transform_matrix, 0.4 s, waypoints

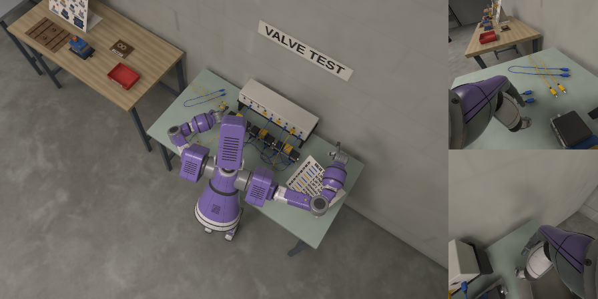R 421 -522 325, 30 54 -78, 38 -82 -42, 14, tips 15 27 124, 15 68 125, 7 43 74, -10 40 66. L 519 238 121, 30 -27 -92, -26 -94 20, 13, tips 15 -27 124, 15 -67 125, 6 -43 72, -10 -41 65. Base. Camera -582 -171 2198, 39 12 -91, 35 -94 2
right matrix: 0.874 0.385 0.296 0.421 0.176 -0.820 0.545 -0.522 0.453 -0.424 -0.784 0.325; gripper: 0.014; thumb: 0.015 0.027 0.124; index: 0.015 0.068 0.125; middle: 0.007 0.043 0.074; ring: -0.010 0.040 0.066
left matrix: 0.918 -0.264 0.295 0.519 -0.184 -0.944 -0.272 0.238 0.351 0.196 -0.916 0.121; gripper: 0.013; thumb: 0.015 -0.027 0.124; index: 0.015 -0.067 0.125; middle: 0.006 -0.043 0.072; ring: -0.010 -0.041 0.065
base: 0.000 0.000 0.000

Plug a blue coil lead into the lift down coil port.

right matrix: 0.874 0.384 0.296 0.421 0.176 -0.820 0.544 -0.522 0.452 -0.423 -0.785 0.325; ring: -0.010 0.040 0.065
left matrix: 0.859 -0.405 0.313 0.545 -0.382 -0.914 -0.134 0.344 0.340 -0.005 -0.940 0.062; gripper: 0.014; index: 0.015 -0.066 0.125; middle: 0.006 -0.044 0.074; ring: -0.010 -0.040 0.066
